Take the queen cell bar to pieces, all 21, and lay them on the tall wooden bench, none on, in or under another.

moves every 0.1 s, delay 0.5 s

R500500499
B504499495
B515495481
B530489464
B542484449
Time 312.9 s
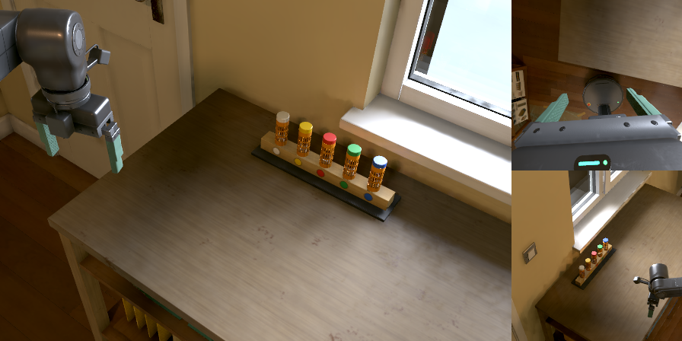C544 R440666422501600500595499470110e419576338

B549481440
B552479436
B550480438
B543483447
B531488461
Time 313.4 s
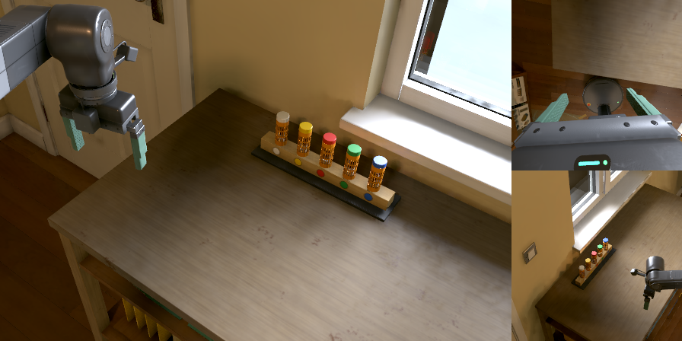C544 R454665426501600500593499463110e425576342

B517494478
hold
hold
R499499500
hold
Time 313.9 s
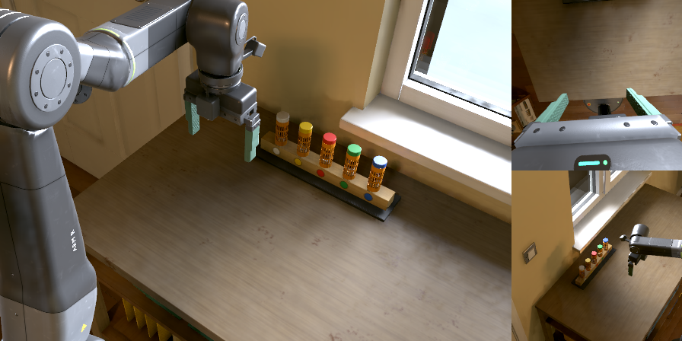C544 R500666435500600500583499444110e453576359

hold
hold
hold
R501501502500500500489
R502503506500500500479
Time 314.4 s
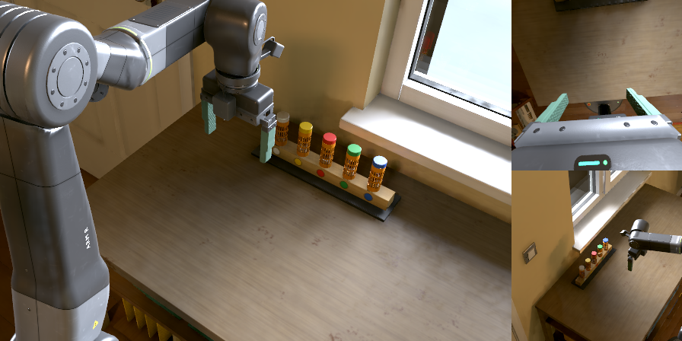C544 R504665435501600500581499442110e457576361

R504506513
R506508519500500500468
R508511526
R510513533500500500478
R511515537
R511516539501500500490
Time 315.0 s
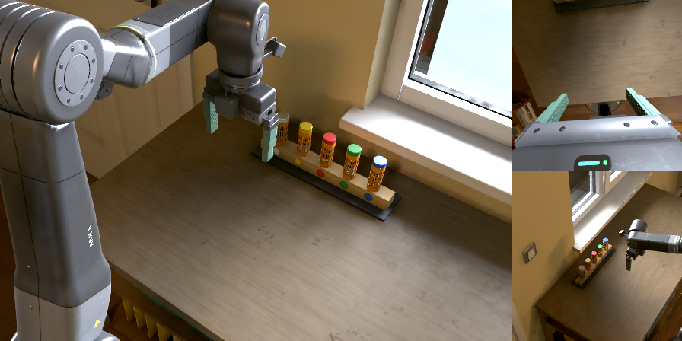C544 R505667437501600500581499442110e458576363

R511516538
R511516538501500499489
R512516538
R513516538
R513515537
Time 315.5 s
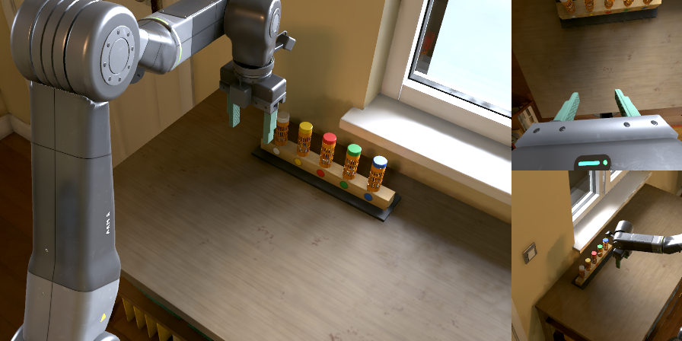C544 R510674454500600499581499442058e464581378

R512515536
R512515535
R512515535500499500500
R511514532
R510514528
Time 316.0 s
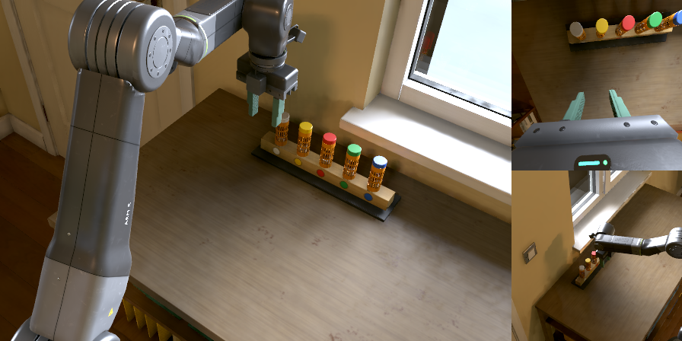C544 R517683475501600499581499442046e471593398

R509512523
R508510520
R506508515
R505507512
R503505508
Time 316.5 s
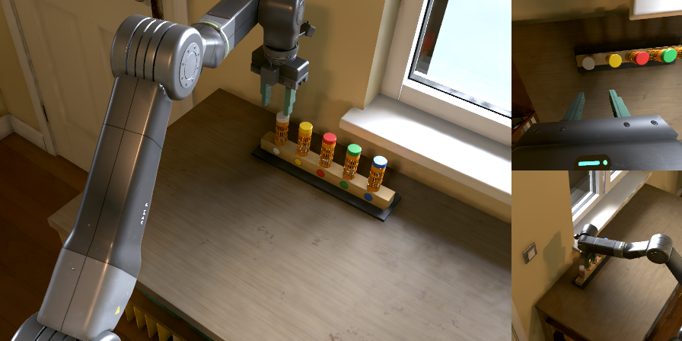C544 R524691494501600499582499443046e477609415

R502503505
R500500502
hold
hold
hold
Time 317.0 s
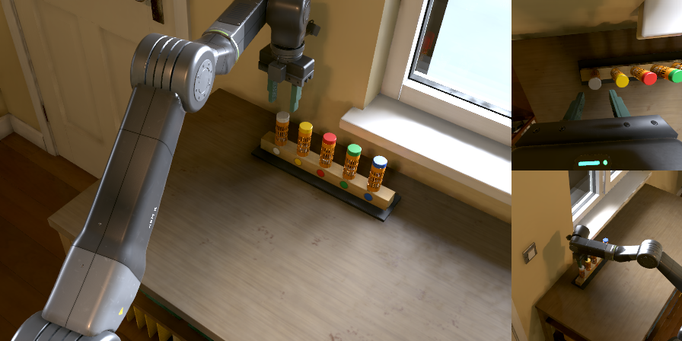C544 R528696503501600499582499443046e481621424

hold
hold
R500499497
hold
hold
R500499499
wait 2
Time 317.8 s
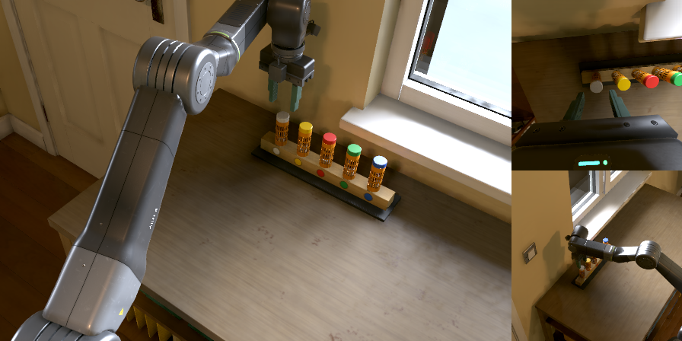C544 R528697504501600499582499443046e481623426

R500501499
R500503499
R499506500
R499508500
R500510500
R501511500
R501511500
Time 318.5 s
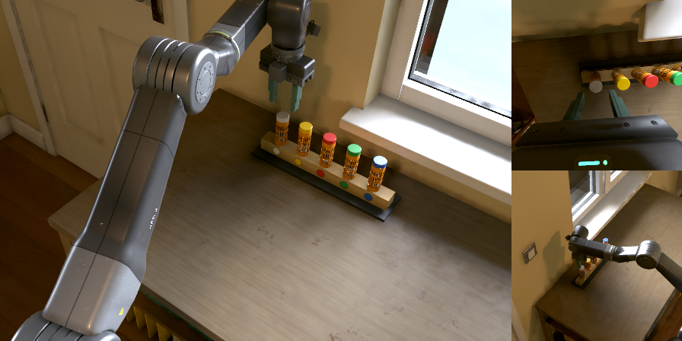C544 R528697504501600499582499443046e481623425

R500510500
R500508499
R500506499
R500504498
R500502498
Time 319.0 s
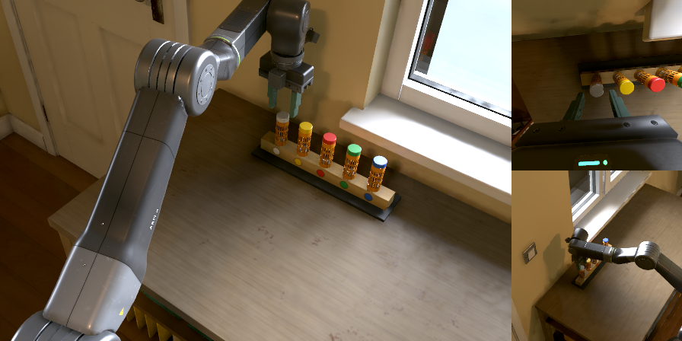C544 R528702505501600499582499443046e481625426

hold
hold
R500499499500500500495
hold
hold
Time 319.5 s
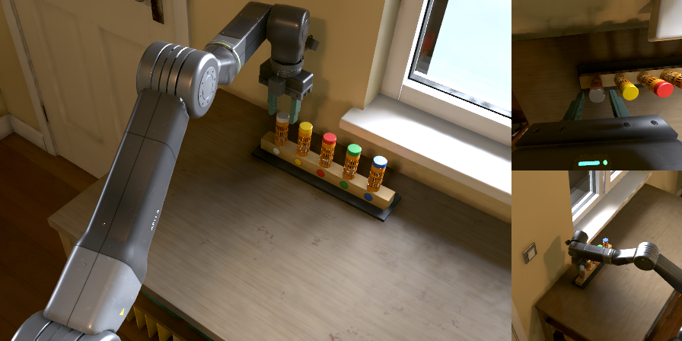C544 R528707505501600499582499443046e482626427

hold
R500499499501500500495
hold
R500499498500500500495
hold
R499499499500500500495
hold
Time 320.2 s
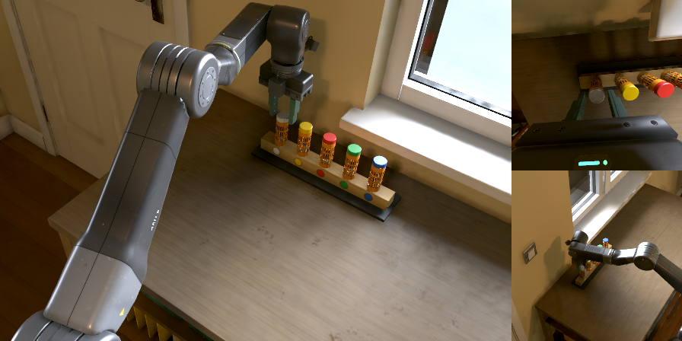C544 R528707505501600499582499443041e482626427

R500499499500500500495
hold
hold
hold
R500498499
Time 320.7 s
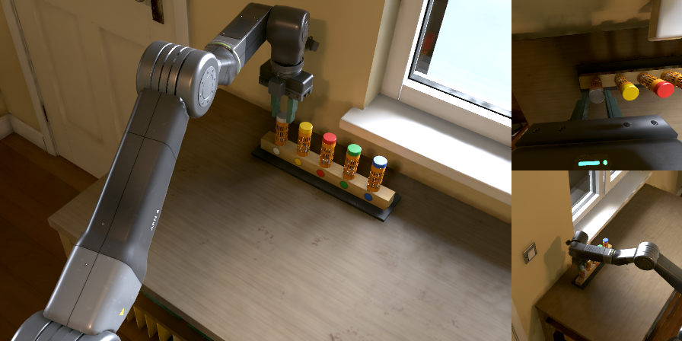C544 R528707505501600500582499443029e482626427

R500497499
R500496499
R499496498
R499496498
R500495499
R500495499
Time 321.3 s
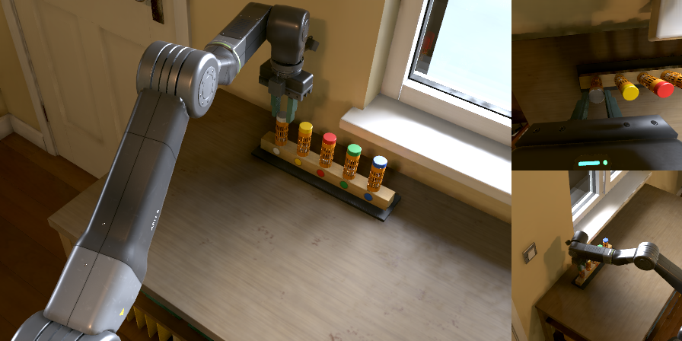C544 R528706505501600500582499443029e482626427

R500495499
hold
hold
hold
R499496499
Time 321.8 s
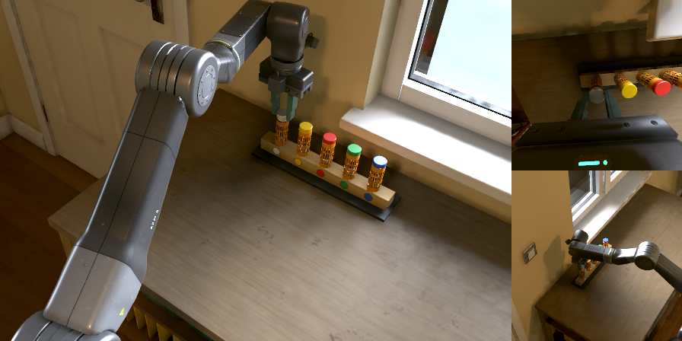C544 R528704505501600500582499443029e481626427

R498492497
R495491493
R491493489
R486496483
R481500476
R476506470
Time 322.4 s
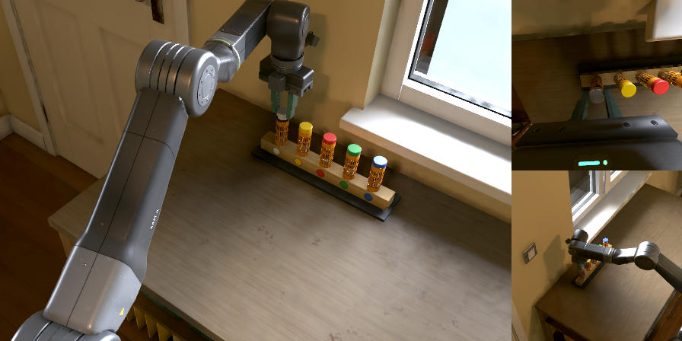C544 R528703505501600499582499443029e481625427

R473511467
R472515466
R472517467
R472518467
R473519467
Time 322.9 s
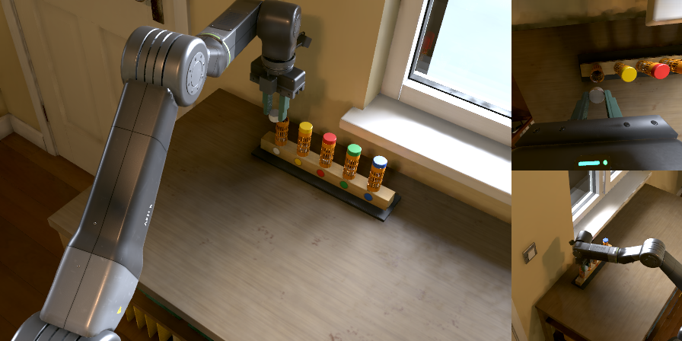C544 R522701498501600500582499443029e477615421

R473519469
R473519471
R475518472
R477517474
R482518479
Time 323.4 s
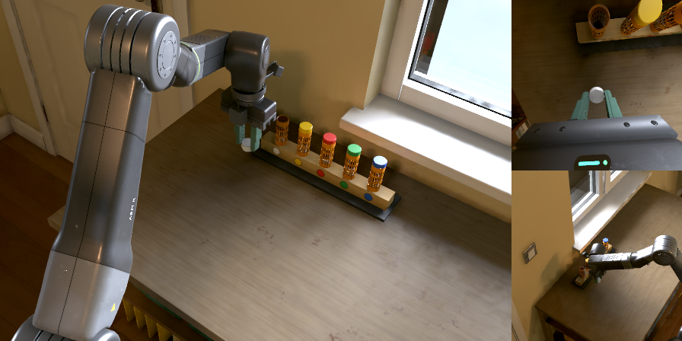C544 R507710481501600500582499443029e469602411

R487520484
R492521489
R496519493
R498514497
R499510498
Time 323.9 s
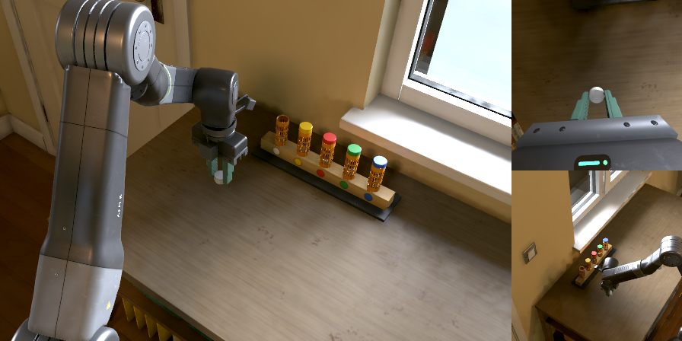C544 R493720466501600500582499443029e463597406

R500506498
R500503499
R500501499
hold
hold
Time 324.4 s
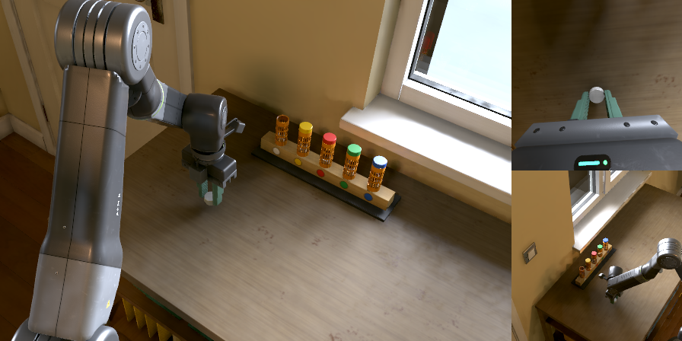C544 R488731461501600499582499443029e462599409

hold
R500499499500500500517
hold
hold
hold
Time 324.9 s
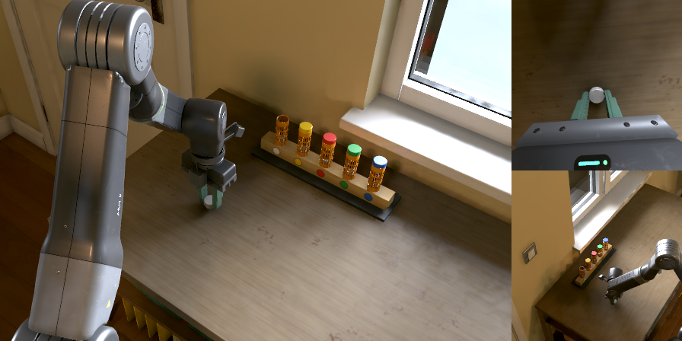C544 R488733461501600500582499443029e462600411

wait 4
R500496499
R501491499
R502483500
R504479501
R510479505
R518481509
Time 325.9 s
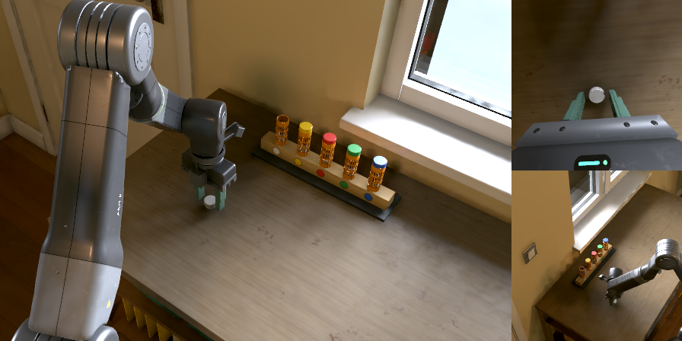C544 R488733461501600499582499443046e462600411

R525481514
R529480518
R532480520
R533479520
R533478520
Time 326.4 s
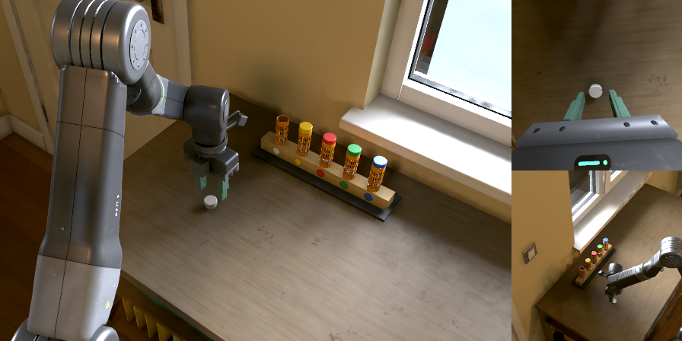C544 R490724462501600499582499443046e463597406

R533478521
R534479521
R535479521
R534482521
R532485522
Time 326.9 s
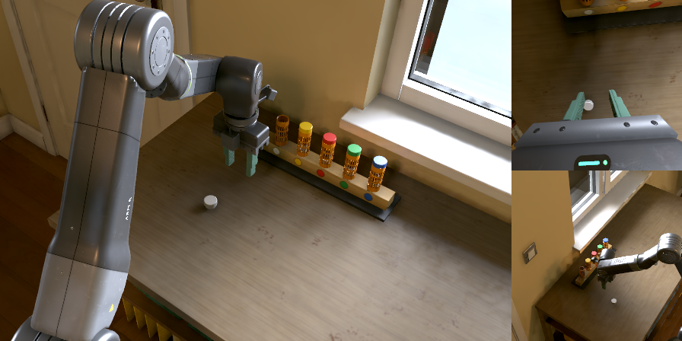C544 R506714472501600499582499443046e470599408

R529490522
R526494521
R522497518
R518499514
R512503510
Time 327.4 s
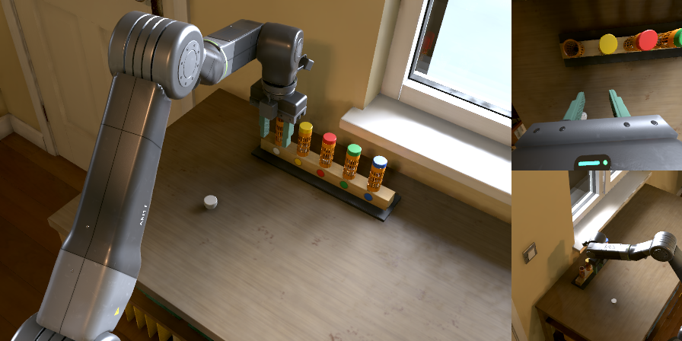C544 R525703483501600499582499443046e479607413

R507507506
R504507503
R502505501
hold
hold
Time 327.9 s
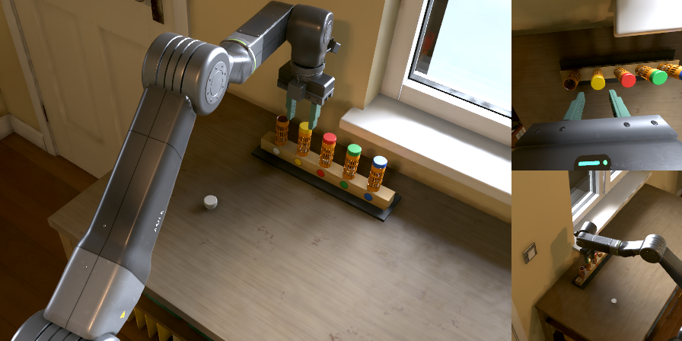C544 R538700494501600499582499443046e486620420

hold
R500500499
R500502498
R499504498
R499505499
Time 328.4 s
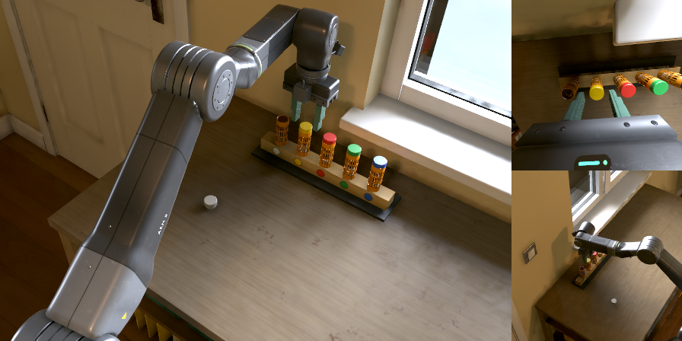C544 R541704496501600499582499443046e488624423

R499505499
R500504499
R500502499
R500501499
hold
hold
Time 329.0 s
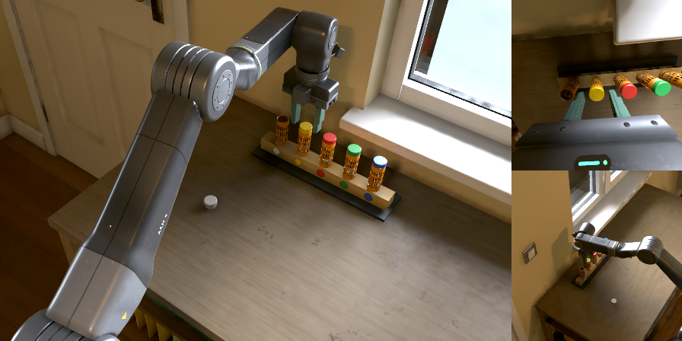C544 R541705496501600499582499443046e488624423

R500500499500500500495
hold
hold
hold
hold
hold
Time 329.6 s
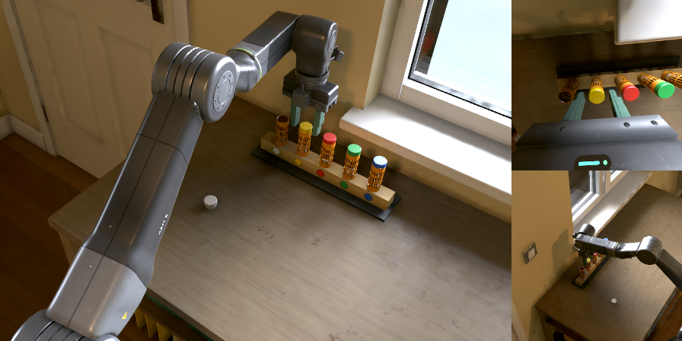C544 R541707496501600499582499443046e488624423

hold
R499499499501500500495
hold
R500498499500500500495
R500499499
R500500499500500500495
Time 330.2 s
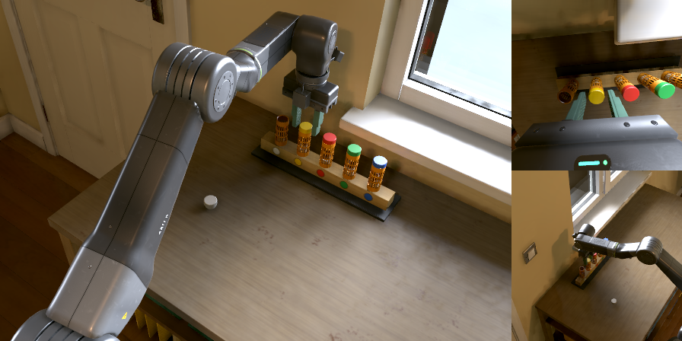C544 R541707496501600499582499443041e488625423

hold
hold
hold
R499499499500500500495
hold
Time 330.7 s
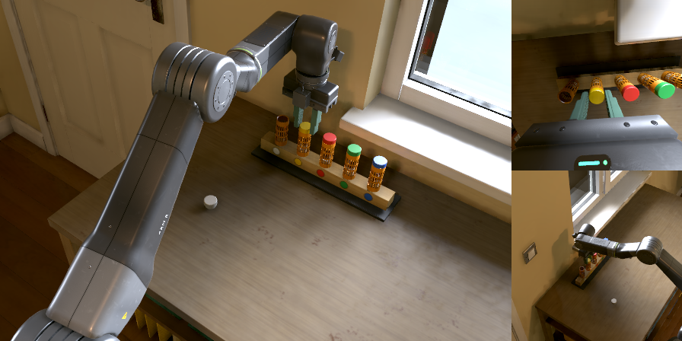C544 R541707496501600500582499443029e488624423

hold
R500499499
hold
R500498499
R500497498
R500496498
R500495499
R500494499
R500494499
R500494499
R500494499
R500494499
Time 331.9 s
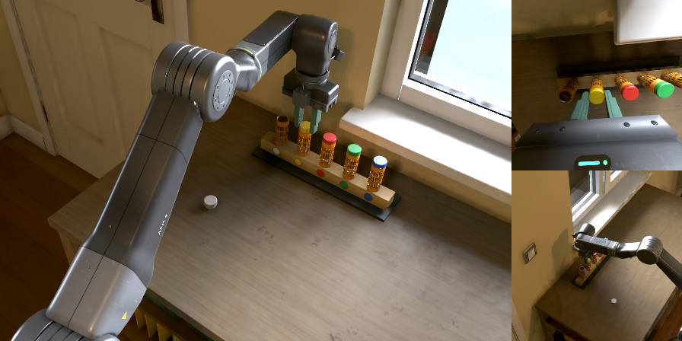C544 R541706496501600500582499443029e488624423

R499496499
R499498499
hold
hold
R499496498
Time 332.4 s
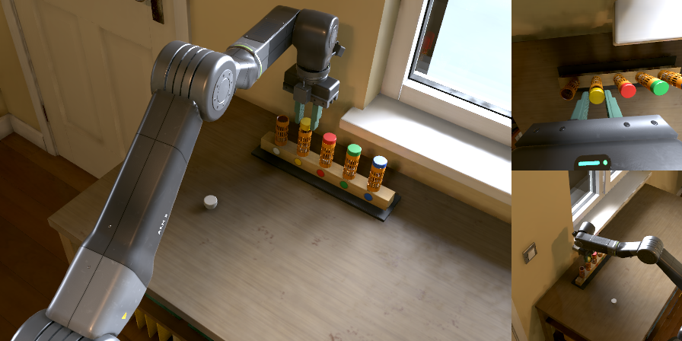C544 R541704496501600500582499443029e488623422

R497494496
R494494491
R490495485
R484497478
R479500472
R476506468
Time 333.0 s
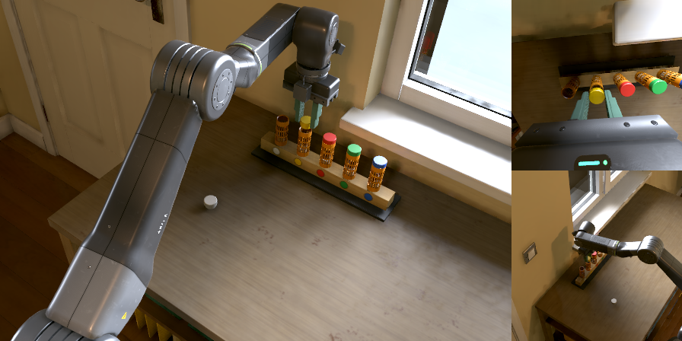C544 R541702496501600500582499443029e488623422

R475511466
R475516467
R476518468
R476520469
R476520469
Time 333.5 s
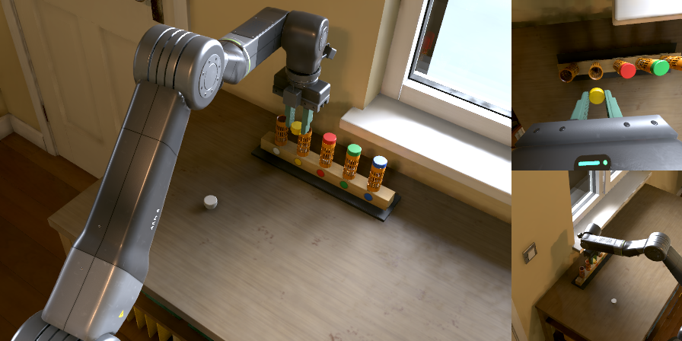C544 R534701487501600500582499443029e483612415

R476520468
R476520469
R478519471
R480518473
R484519478
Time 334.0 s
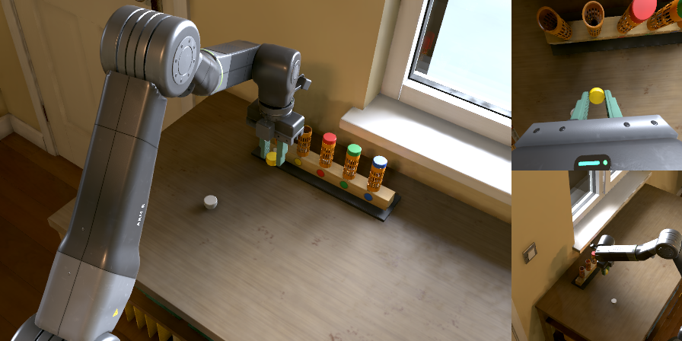C544 R520710470501600500582499443029e476600406

R488520484
R492521490
R496519494
R498514497
R499510498
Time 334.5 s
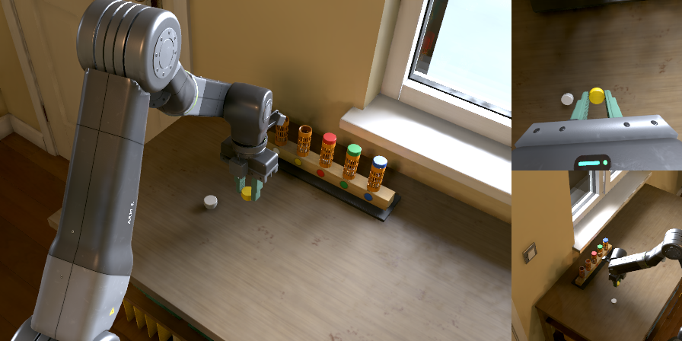C544 R508721455501600500582499443029e471595402

R500506498
R500502499
hold
hold
hold
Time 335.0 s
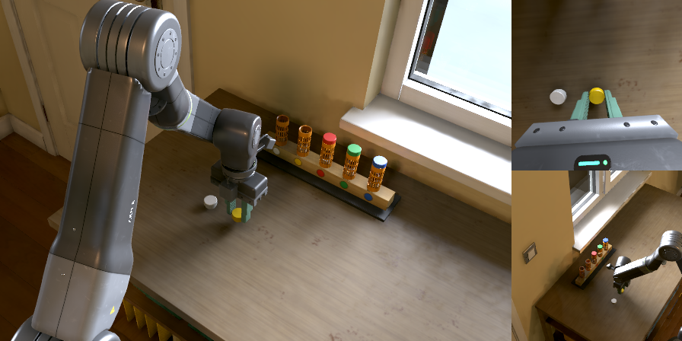C544 R504731450501600500582499443029e472598405

R500500499500500500517
hold
hold
hold
hold
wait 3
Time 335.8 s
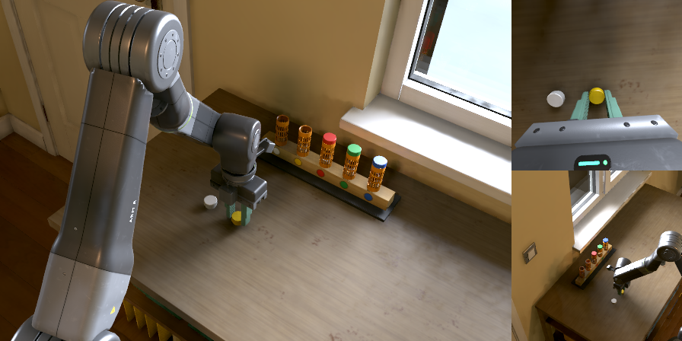C544 R504733450501600500582499443029e472599406

R499495499
R499491499
R501484499
R504480501
R509479504
R514481509
R521482514
R526482518
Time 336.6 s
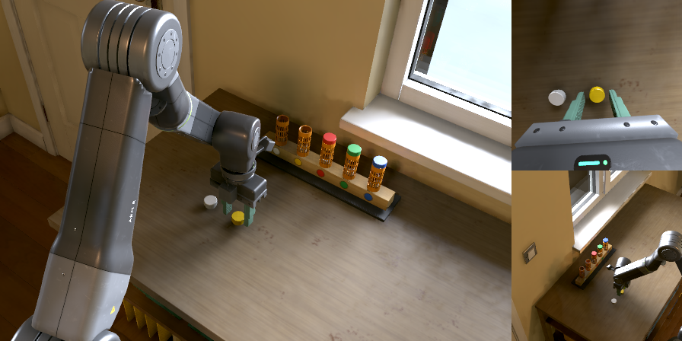C544 R504731450501600500582499443046e471598405

R530481520
R532480522
R532478522
R531478523
R531479522
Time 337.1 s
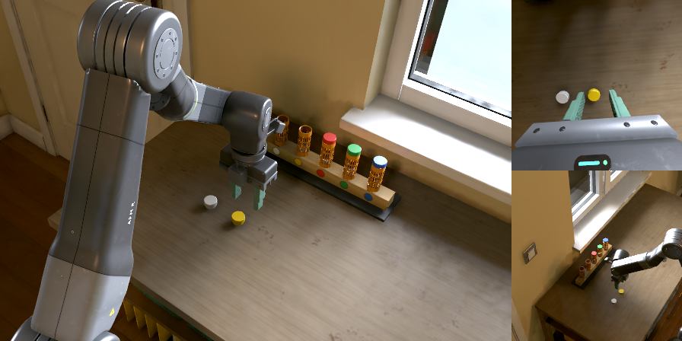C544 R510721454501600500582499443046e473596402

R531480522
R531481521
R530483522
R528487522
R524492522
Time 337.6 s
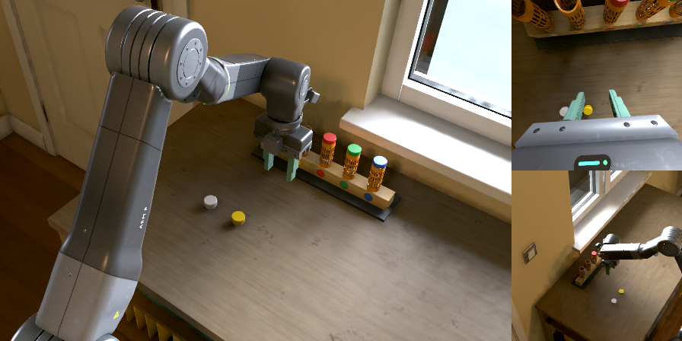C544 R527710466501600499582499443046e480600405

R520496520
R517499517
R513504513
R509508508
R505511504
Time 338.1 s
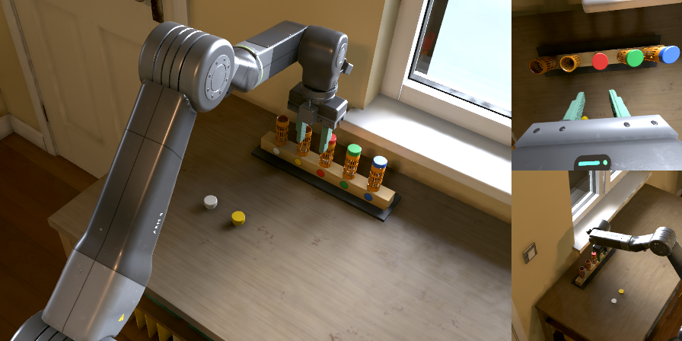C544 R544701478501600499582499443046e488610411

R502512502
R500510500
R499506499
R499502499
hold
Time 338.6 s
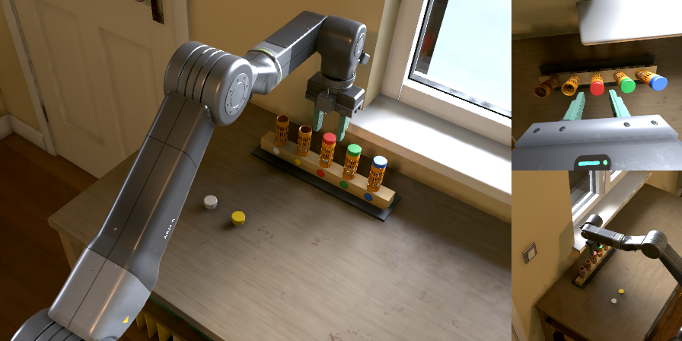C544 R553702486501600499582499443046e494621418

hold
hold
R500499499500500500495
hold
hold
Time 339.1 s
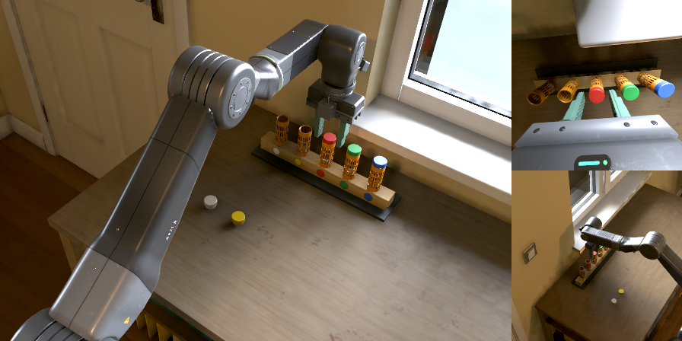C544 R553707487501600500582499443046e495623419

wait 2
R499499499500500500495
hold
R500499499500500500495
hold
R500500499500500500495
hold
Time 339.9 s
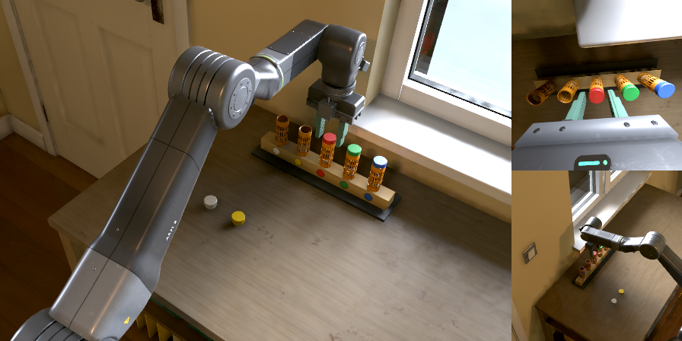C544 R553707487501600499582499443041e495624419

hold
hold
R499499499500500500495
hold
hold
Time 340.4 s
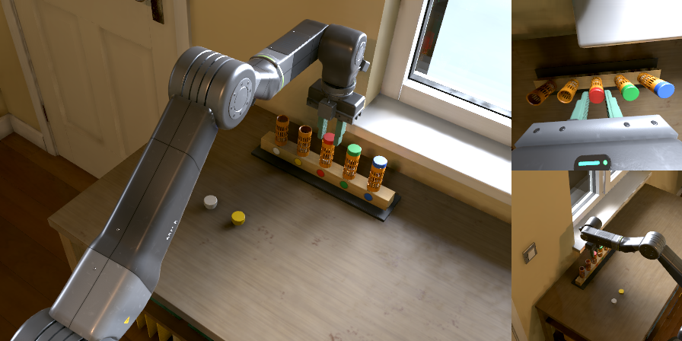C544 R553707487501600499582499443029e495624419

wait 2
R500497500
R500496500
R500496499
R499495499
R499494499
R499494499
R500493499
R500493499
R500495499
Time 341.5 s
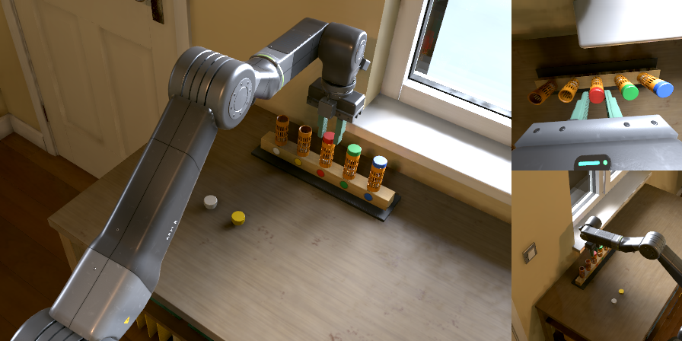C544 R553706487501600499582499443029e495624419

hold
hold
hold
R498496498
R497493496
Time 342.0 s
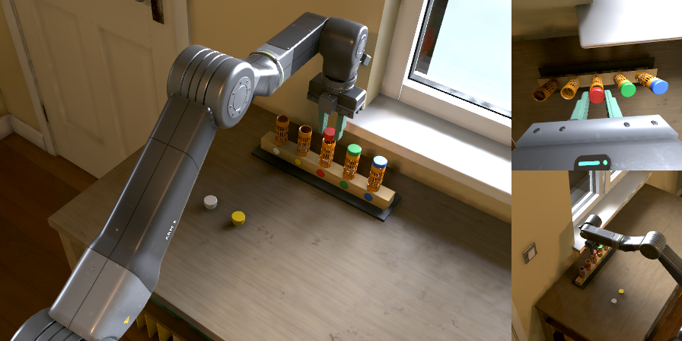C544 R553703487501600499582499443029e495623419

R494493491
R490495485
R485498478
R481500472
R479506468
R477511466
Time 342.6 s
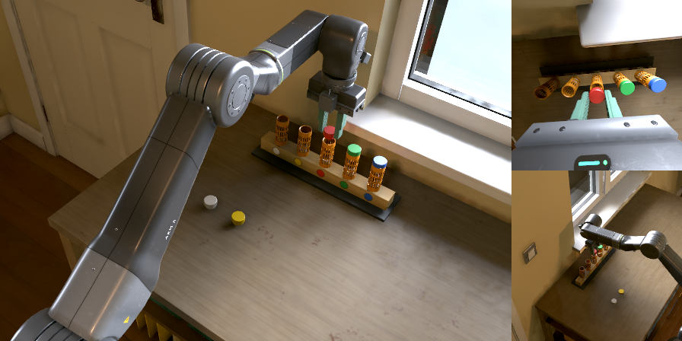C544 R553701486501600499582499443029e494621418

R477516466
R478519465500500500500
R478521465
R478520466
R477519467
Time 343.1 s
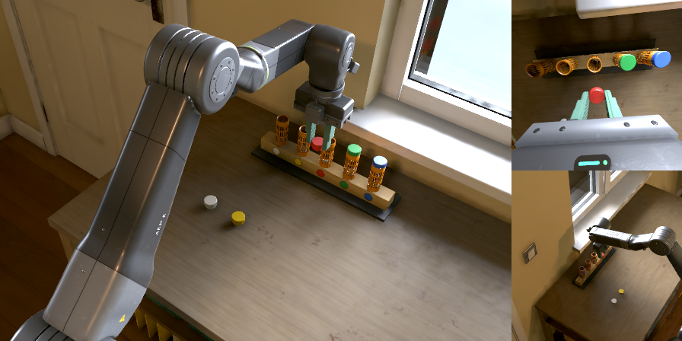C544 R544702475501600500582499443029e488608409

R476518468
R478517470
R482517473
R486519478
R488521483
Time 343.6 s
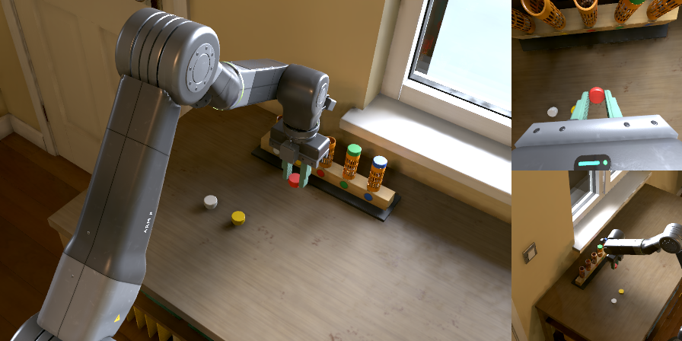C544 R532712457501600500582499443029e483598401

R492521489
R496519494
R499515497
R499511498
R499506499
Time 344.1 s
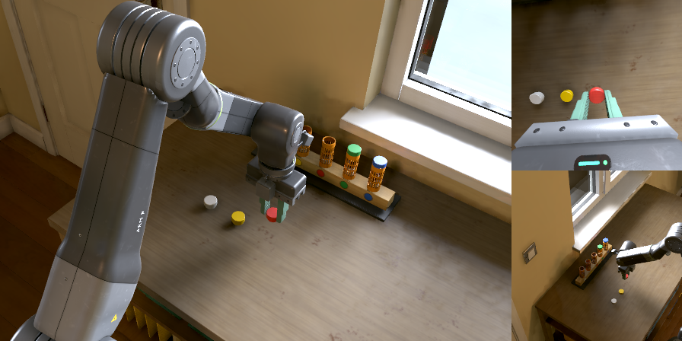C544 R522722442501600500582499443029e479595397

R499503499
hold
hold
hold
R500499499500500500517
